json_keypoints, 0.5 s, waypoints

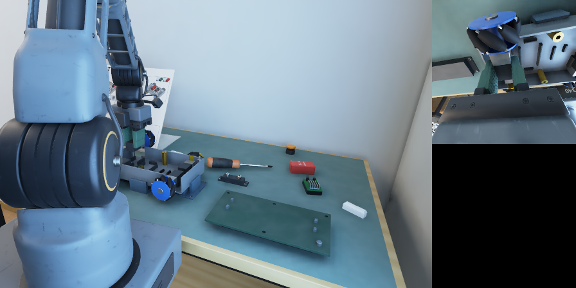R 443 146 92, 0 0 -100, -12 -99 0, 26. Base. Camera -190 -256 362, 91 23 -35, 26 -97 3
{"arm": {"points": [443.4, 145.8, 211.6, 446.0, 168.5, 91.6, 440.4, 123.2, 91.6]}, "base": [0.0, 0.0, 0.000]}

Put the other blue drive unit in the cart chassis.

{"arm": {"points": [443.6, 145.1, 200.3, 444.7, 155.0, 80.3, 442.3, 135.2, 80.3]}, "base": [0.2, 0.0, 0.000]}
